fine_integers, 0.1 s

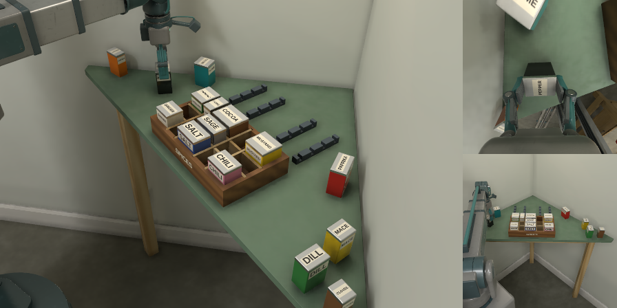R 447 499 66, 0 -1 -100, 28 -96 1, 54. Camera 782 -543 711, -11 74 -66, 99 14 0
44691,49890,6575,31039,4404,43,5404

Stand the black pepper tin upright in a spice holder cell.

44692,49890,7575,31042,4402,39,4476
